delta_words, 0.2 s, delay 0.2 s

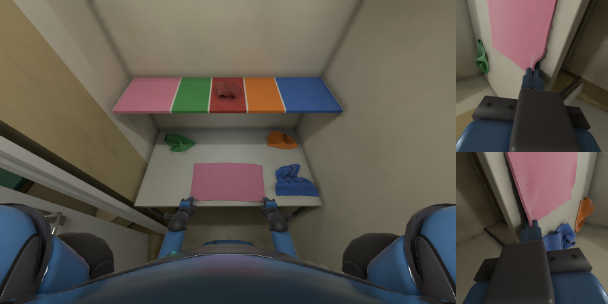R 212 855 280, 0 68 73, 0 -73 68, 3. L -209 854 281, 1 68 73, -1 73 -68, 3. Base. Head 0 54. Camera 1697, 0 81 58, 100 0 0

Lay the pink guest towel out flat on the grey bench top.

R right 4 down 1 near 1 cw 1 close 3 L left 1 near 1 ccw 1 close 3 B500500500
